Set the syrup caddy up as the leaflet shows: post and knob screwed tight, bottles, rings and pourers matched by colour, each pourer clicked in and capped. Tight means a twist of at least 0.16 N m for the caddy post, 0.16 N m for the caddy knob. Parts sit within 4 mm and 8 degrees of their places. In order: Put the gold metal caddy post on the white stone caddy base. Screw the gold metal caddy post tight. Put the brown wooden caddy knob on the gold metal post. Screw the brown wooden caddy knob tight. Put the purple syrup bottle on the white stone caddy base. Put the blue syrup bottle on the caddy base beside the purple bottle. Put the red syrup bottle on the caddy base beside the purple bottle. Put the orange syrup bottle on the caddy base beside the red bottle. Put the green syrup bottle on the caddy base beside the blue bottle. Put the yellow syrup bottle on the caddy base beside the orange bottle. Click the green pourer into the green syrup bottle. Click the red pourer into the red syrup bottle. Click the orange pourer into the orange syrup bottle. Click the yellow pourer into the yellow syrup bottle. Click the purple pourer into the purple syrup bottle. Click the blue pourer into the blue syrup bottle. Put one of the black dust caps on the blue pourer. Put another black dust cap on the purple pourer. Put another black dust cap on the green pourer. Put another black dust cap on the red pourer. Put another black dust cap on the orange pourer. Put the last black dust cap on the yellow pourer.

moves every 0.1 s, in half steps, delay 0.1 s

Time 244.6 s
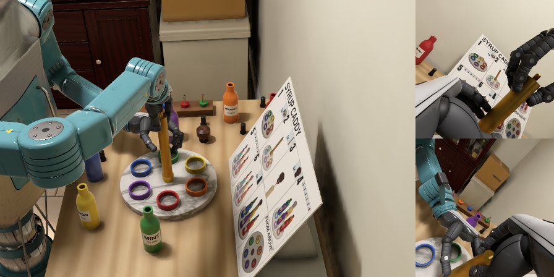C539 R466701514500600500524500597017t516530624i521561625m504563625e432647425 L466720514527505404404500473036t515479624i521428625m504428625e378718602

R500500500500536500500t502514496i500492497m500494498
R500500500500538500500t502515496i500491497
R500500500502538501500t502517495i499490497m501493498
R500500500502538501500t502515495i499491497
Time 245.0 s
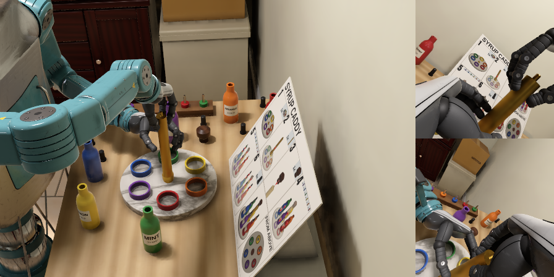C539 R466701514501600500549500587017t516530624i522561625m504563626e431640425 L466720514527505404404500473036t515479624i521428625m504428625e378718602

R501500503500538500500t501514496i499492497m501493497e498472514
R501502503499538502500i499491497
R500502500499530502500
R500500500500522500500m500494498
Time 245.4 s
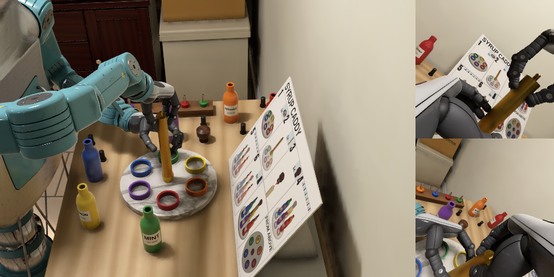C539 R467702514500600500570500571017t515530624i521561625m504563625e431635428 L466720514527505404404500473036t515479624i521428625m504428625e378718602

R500500500500512500500t502516495i500491497m500493497
Rt502514496i500492498m500494498
hold
hold
R500502500500508500500i499492497
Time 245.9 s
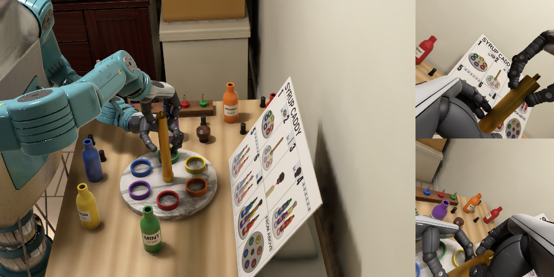C539 R467702514500600500575500566017t516530624i521561625m504563626e431634429 L466720514527505404404500473036t515479624i521428625m504428625e378718602

R500502500500518500500
R500500500500526500500t502515496i499491497
R500500500500534500500t502517495i499490497m501492497
R500500500500538500500t502515495i499491497m501493497e502488525
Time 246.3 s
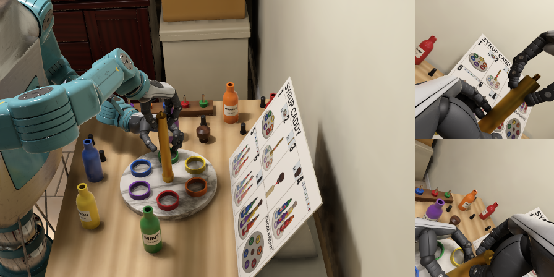C539 R467702514500600500584500554017t516530624i521561625m504563626e431633431 L466720514527505404404500473036t515479624i521428625m504428625e378718602

R500500500498538499500t501513496
R500500500498536499500
R500500500500536500500t501515495
R500500500500538500500t502517494i500489496m500492497e505508527
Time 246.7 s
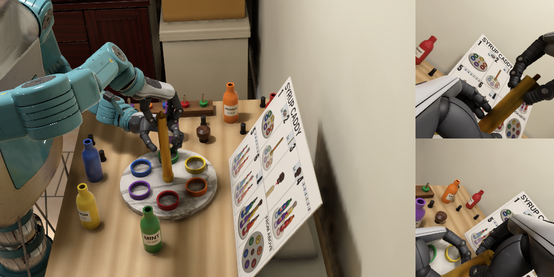C539 R467702514500600500595500532017t516530624i521561625m504563625e432632436 L466720514527505404404500473036t515479624i521428625m504428625e378717602

R500500500500538500500t502519494i500488496m500491497e510522527
R500500500500538500500e509530524 Le498498499
R500500500500538500500e509532524
R500500500500536500500e508534526
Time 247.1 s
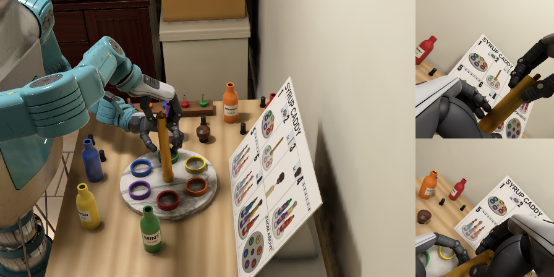C539 R468702514500600500600500505016t516531624i522561625m504563626e433635441 L466720514527505404404500473036t515479624i521428625m504428625e378718602

R499500502500536500500t502516495i499490497m501492497e507536528
R497500501500538500500t502518494i499489496m501491496e506536529
R497498501500538500500t502519494i498488496e504534530
R497498501499536502500
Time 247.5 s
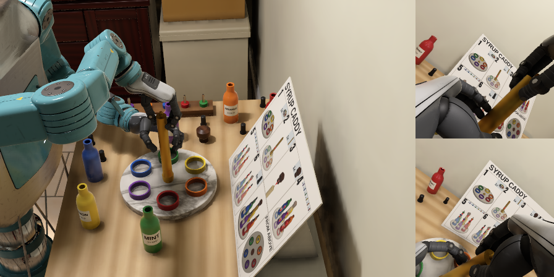C539 R468702514500600500597500477016t516531624i522561625m504563626e435643447 L466720514527505404404500473036t515479624i521428625m504428625e378717602

R498498499500536500500
R498500499500538500500
R498500499500538500500
R498500499499538502500
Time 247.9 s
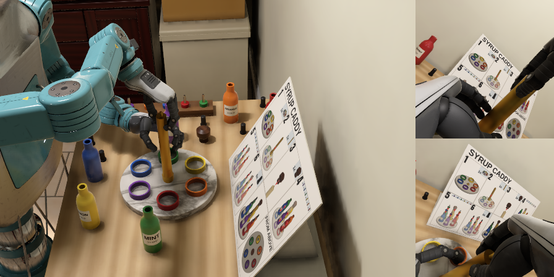C539 R468702514500600500588500452016t516531624i521561626m504563626e435646453 L466720514527505404404500473036t515479624i521428625m504428625e378717602

R499500502499536502500e495496535
R499500502500528500500
R498500499500520500500
R498500499500512500500
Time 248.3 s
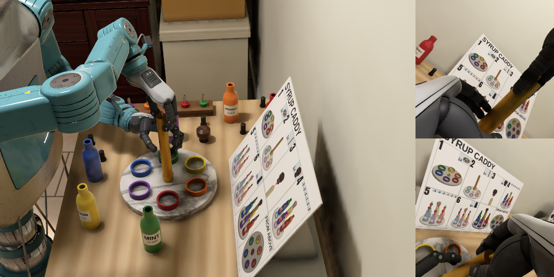C539 R468702514500600500573500431016t516531624i521561626m504563626e434647460 L466720514527505404404500473036t515479624i521428625m504428625e378718602

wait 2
Rt500514496i500490497m500493497
Rt500505499i500497499m500498499
Rt500499500i500501500m500501500
Rt500499500i499502500m500501500
Rt500498500i499502500m500502500
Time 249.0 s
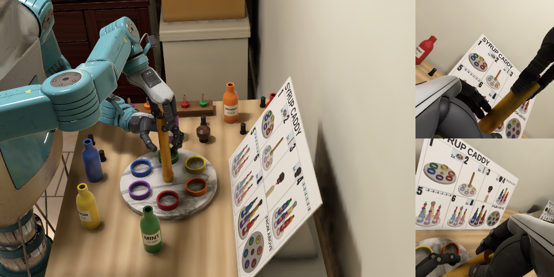C539 R468702513500600500569500427019t517530624i521563626m504565626e434647461 L466720514527505404404500473036t515479624i521428625m504428625e378718602

Rt500498500i500502500m500502500
Rt500494500i500506500m500505500
Rt499489500i500512499m500510500
Ri500512499
Ri500507500
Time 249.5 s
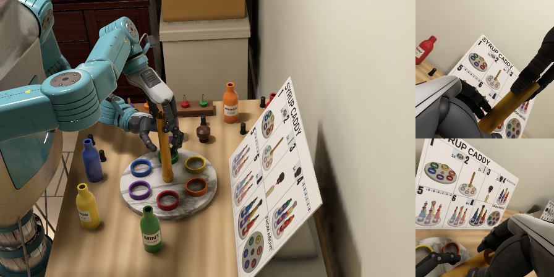C539 R468702513500600500569500428036t516522624i521573625m504573626e434647461 L466720514527505404404500473036t515479624i521428625m504428625e378718602

Ri500502500
Ri500499500
hold
R498498499
R497498497500496500500
R499500497500480500500
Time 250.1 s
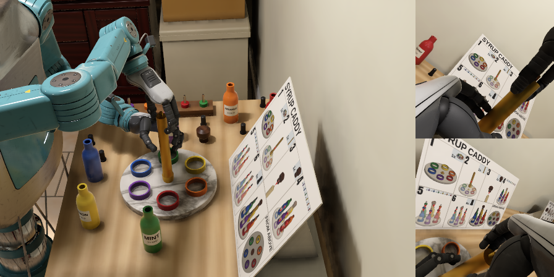C539 R468701513500600500569500428044t516518624i521576625m504576626e434647461 L466720514527505404404500473036t515479624i521428625m504428625e378718602

R500500500500462500500
R500500500500438500500
R498500499500418500500e506502426
R499502497500410500500
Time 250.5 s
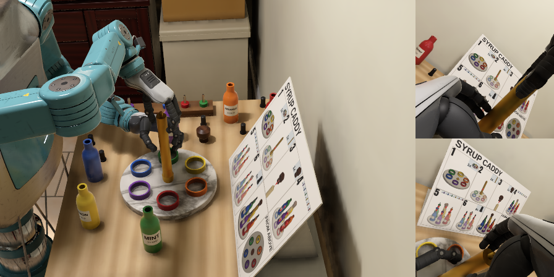C539 R468701513500600500586500449044t516518624i521576625m504576626e435646454 L466720514527505404404500473036t515479624i521428625m504428625e378718602

R498502499500408500500e500530414
R500502500499408502500
R502500501499408502500
R500498500502408501500
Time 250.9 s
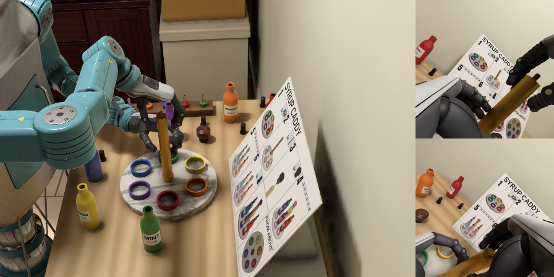C539 R468702514500600499599500513044t516518624i521576625m504576626e435650437 L466720514527505404404500473036t515479624i521428625m504428625e378717602

R498500499502408501500
R501500498502408501500
R503500499502408501500
R503498499502410501500
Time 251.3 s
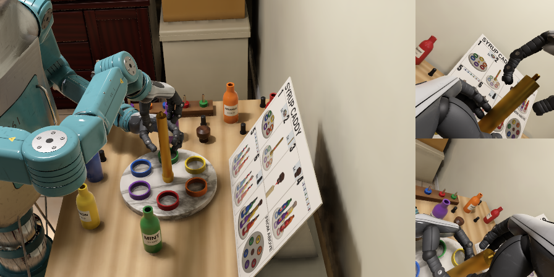C539 R467702514500600499569500573044t516518624i521576625m504576626e432653425 L466720514527505404404500473036t515479624i521428625m504428625e378717602

R502498501500412500500
R500500500500410500500
R500502500500408500500e512518550
R500502500500406500500
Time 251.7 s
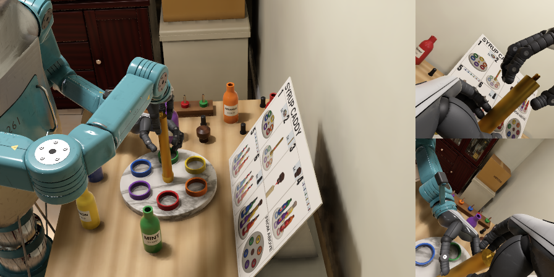C539 R467701513500600500510500599044t516518624i521576625m504576626e433658427 L466720514527505404404500473036t515479624i521428625m504428625e378717602

R499498502500408500500e514490584
R499498502500424500500
R500498500498444499500t500502500i500498500m500497499
R496502498498468499500t500505500i500495500m500494499
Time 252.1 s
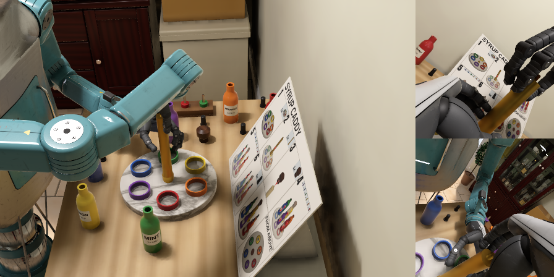C539 R467701513500600501449499586044t516518624i521576625m504576626e435658442 L466720514527505404404500473036t515479624i521428625m504428625e378718602

R497502497m500495500
Rt499501500i500499500m500500501
R499500497t500505499i500498500m500499500
Rt500501500i500499500
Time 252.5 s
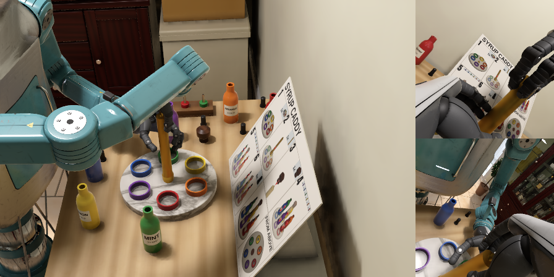C539 R466701513500600500438500578035t516522624i521572625m504571626e435658446 L466720514527505404404500473036t515479624i521428625m504428625e378718602

Rt500503499i500498499m500497499
Rt500509498i500494499m500496499
Rt500503500i500497500m500496500
Rm500496501
Rt500495501i500498501m500496501
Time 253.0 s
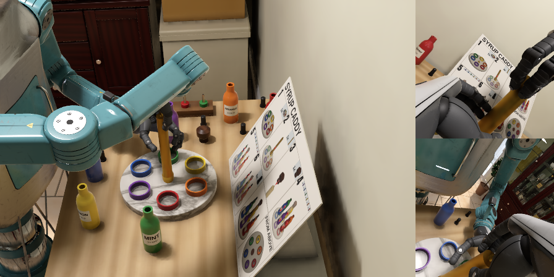C539 R466701513500600500438500578024t516528623i521567624m504568625e435658446 L466720514527505404404500473036t515479624i521428625m504428625e378718602

Ri500497501m500495500
Ri500496500m500494499
Ri500495500m500494500
Ri500494500m500500499
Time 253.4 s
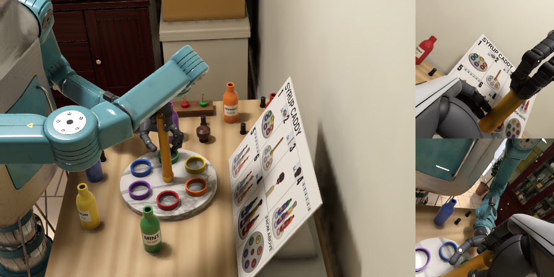C539 R466701513500600500438500578025t515523624i521565626m504563626e435658446 L466720514527505404404500473036t515479624i521428625m504428625e378718602

Rm500501499
Rt500501500i500498499m500498499
Rt500506499i500496498m500496499
Rt501513498i500492497m500493499
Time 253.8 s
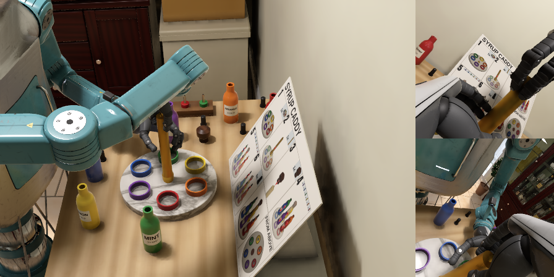C539 R466701513500600500438500578023t515523624i521561626m504562625e435658446 L466720514527505404404500473036t515479624i521428625m504428625e378718602

Rt501518496i500488496m500492498
Rt501517495m501492497
Rt501517495i499487496m501491497
Rm501490496
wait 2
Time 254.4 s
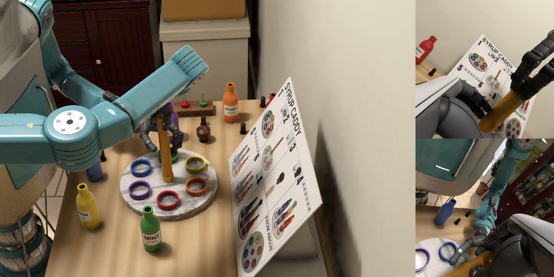C539 R466701513500600500438500578016t516528624i522559625m504561626e435658446 L466720514527505404404500473036t515479624i521428625m504428625e378718602

R501502498500508500500e501494489
R501502498500516500500
R503502499500526500500
R503502499500534500500
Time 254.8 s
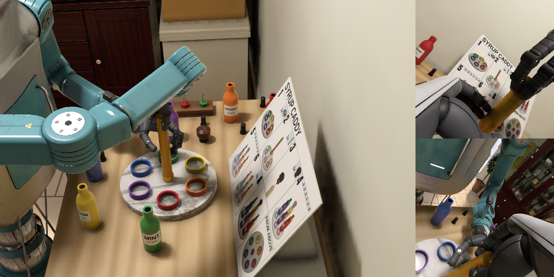C539 R466701513500600500444500583016t515528624i522558625m504561626e435657444 L466720514527505404404500473036t515479624i521428625m504428625e378717602

R503500499500538500500
R501500498500538500500
R503502499500538500500
R503502499500540500500e493488462
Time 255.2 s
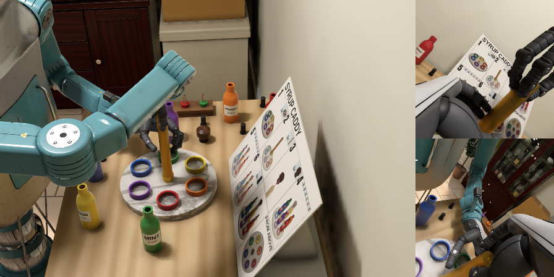C539 R466701513500600500468500595016t515528624i522558625m504561626e435657436 L466720514527505404404500473036t515479624i521428625m504428625e378717602

R501502498501540498500
R501502498501538498500
R501502498502538501500
R501502498502538501500
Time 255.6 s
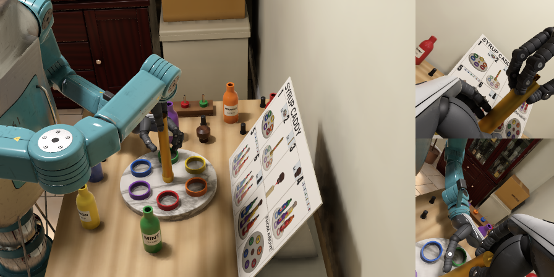C539 R466701514501600500495500600016t515528624i522558625m504561626e433655429 L466720514527505404404500473036t515479624i521428625m504428625e378717602

R501502498500538500500
R501502498497540501500e496468485
R501502498499540502500t503517495
R499502497500538500500
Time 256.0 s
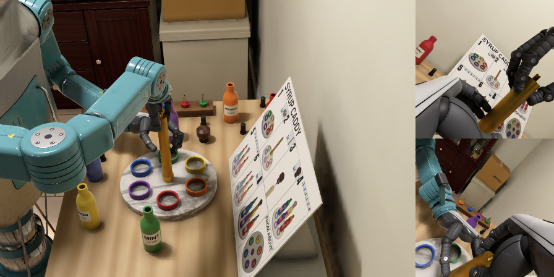C539 R466701514500600500523500597016t515528624i522558625m504561626e432650425 L466720514527505404404500473036t515479624i521428625m504428625e378718602

R499502497500538500500
R499502497500538500500
R499502497500538500500e497470503
R499502497500538500500
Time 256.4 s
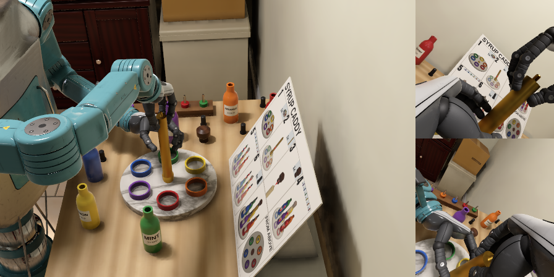C539 R467701514500600500548500588016t516528624i522558625m504561626e432645424 L466720514527505404404500473036t515479624i521428625m504428625e378718602

R498500499500540500500
R498500499500538500500
R498500499500530500500
R496500498500522500500
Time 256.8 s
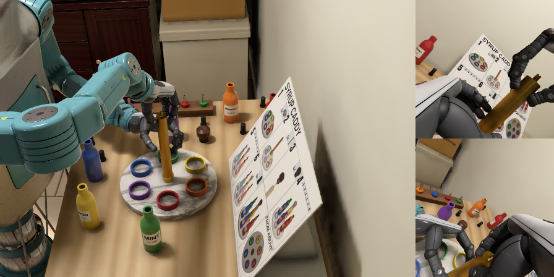C539 R467701514501600500570499572016t516528624i522558625m504561626e432640426 L466720514527505404404500473036t515479624i521428625m504428625e378717602

R496500498500514500500
hold
hold
hold
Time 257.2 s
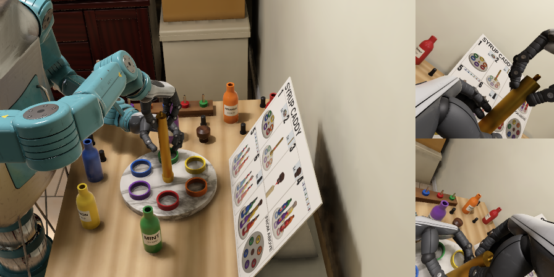C539 R467701514501600501576499566016t516528624i522559625m504561626e432640427 L466720514527505404404500473036t515479624i521428625m504428625e378717602

R496500498499508502500
R498500499499516502500e501490512
R498500499499526502500
R498500499500534500500
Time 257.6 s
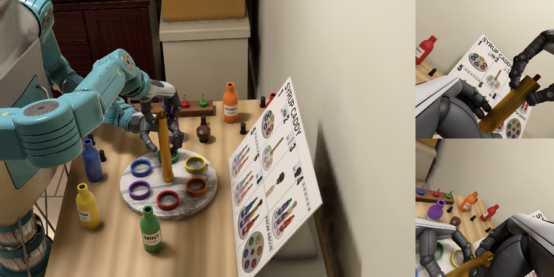C539 R467701514500600500580500560016t516528624i522559625m504561626e432639428 L466720514527505404404500473036t515479624i521428625m504428625e378717602

R498500499500538500500
R496500498500538500500
R496500498500538500500
R498502499499538502500e503490532
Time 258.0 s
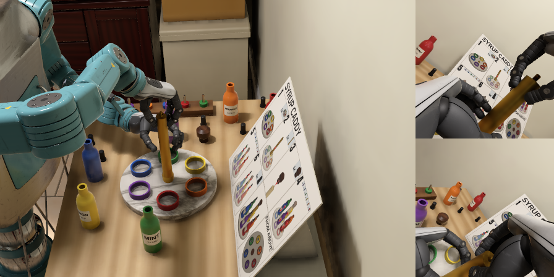C539 R468701514501600501593499536016t516529624i522559625m504561626e433638432 L466720514527505404404500473036t515479624i521428625m504428625e378717602

R497502501499538502500
R496502500498538499500e505508531
R496500500498538499500e508526530
R496500500499538502500e508532530
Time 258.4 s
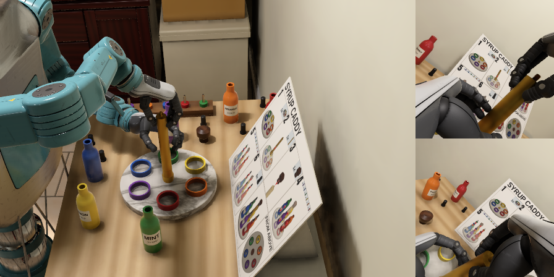C539 R468701514501600500600499509016t516529624i522559625m504561626e434638439 L466720514527505404404500473036t515479624i521428625m504428625e378717602

R496500500499538502500e506534529
R496502500500538500500e505534531
R496502500500538500500
R496500500500538500500
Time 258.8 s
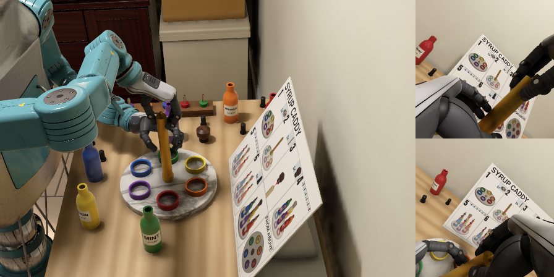C539 R468701514501600500598499482016t516529624i522559625m504561626e435645444 L466720514527505404404500473036t515479624i521428625m504428625e378717602

R495500502499538502500
R496502500499538502500
R496502500500538500500
R497502503500538500500
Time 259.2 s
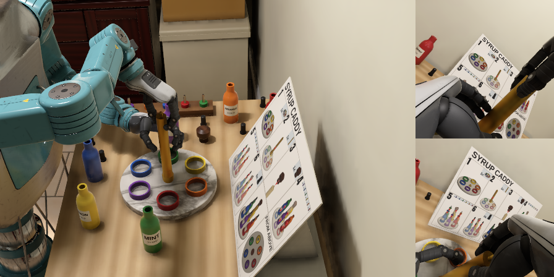C539 R469701513500600500590500456016t516529624i522559625m504561626e435647451 L466720514527505404404500473036t515479624i521428625m504428625e378718602

R497502503500538500500
R495500502500538500500
R495500502501530503500
R495502502501522503500m500489495
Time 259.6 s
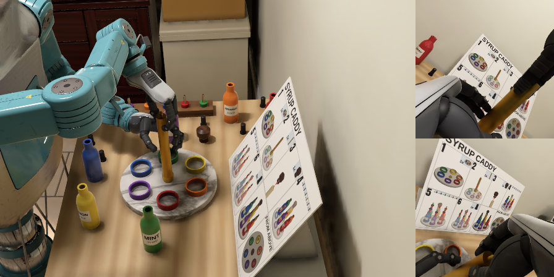C539 R469701513501600500574499433016t516529624i522559625m504561626e434648458 L466720514527505404404500473036t515479624i521428625m504428625e378718602

R494500504500512500500
R494500504
hold
hold
Rt500508498i499494498m501495498
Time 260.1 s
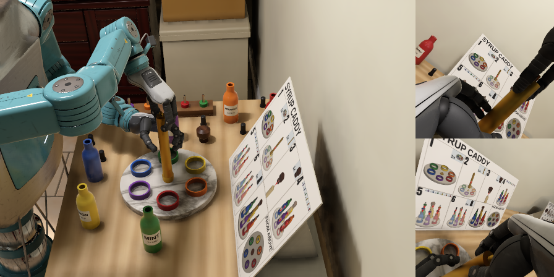C539 R469701513501600500569499428017t516528624i522560626m503561626e434649461 L466720514527505404404500473036t515479624i521428625m504428625e378718602

Rt499500500i500499500m500499500
Rt500499500i500501500m500501500
Rt500498500i500501500m500501500
Rt500498500i500501500m500502500
Rt500497500i500502499m500502499
Rt500492500i499511499m500511499
Rt499489500i499517498m501514498
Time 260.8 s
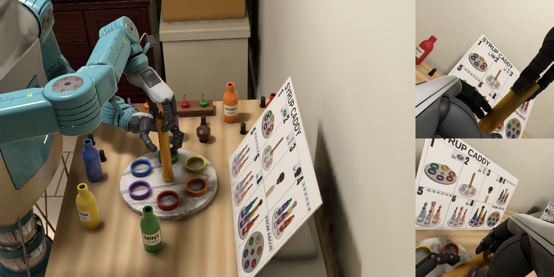C539 R468701513500600500569499428024t516525624i522564626m503565626e434649461 L466720514527505404404500473036t515479624i521428625m504428625e378718602

Rt499492500i499516499m501512499
Rt499497500i500506500m501505500
Ri500499501m500500501
hold
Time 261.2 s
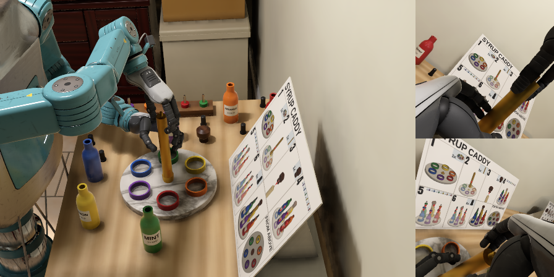C539 R468701513500600500569500428046t515517624i521579625m504578625e434649461 L466720514527505404404500473036t515479624i521428625m504428625e378718602

hold
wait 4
R503502499
hold
hold
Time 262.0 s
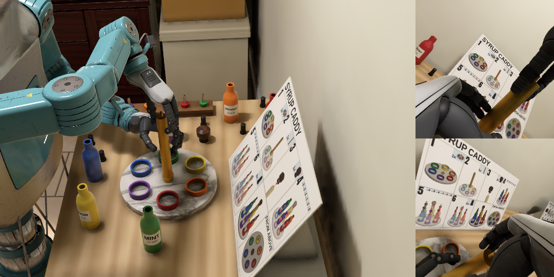C539 R468702513500600500569500428044t515517624i521576625m504576626e434649461 L466720514527505404404500473036t515479624i521428625m504428625e378718602

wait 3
R498502499500502500500
R497506497500500500500
R497506497500482500500
R498502499500462500500e505486465
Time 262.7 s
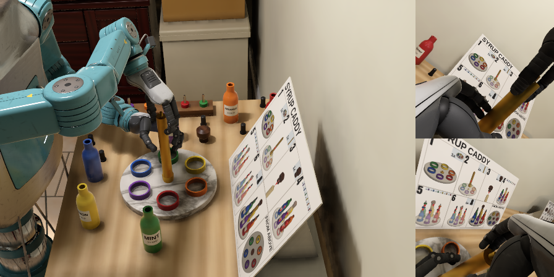C539 R468702513500600500569500428044t515517624i521576625m504576626e434650461 L466720514527505404404500473036t515479624i521428625m504428625e378718602

R500498500500436500500
R500498500500418500500
R500500500501410503500e504508416
R500500500501408503500
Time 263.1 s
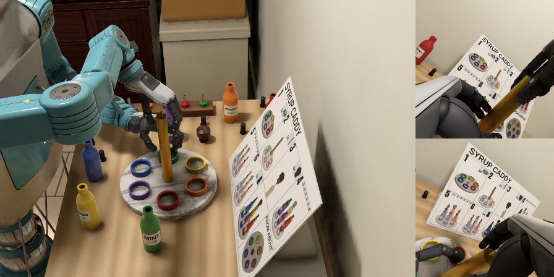C539 R468702513500600499593499463044t515517624i521576625m504576626e435647450 L466720514527505404404500473036t515479624i521428625m504428625e378718603

R500500500500408500500
R500500500500408500500
R500500500502408501500
R503500499502408501500
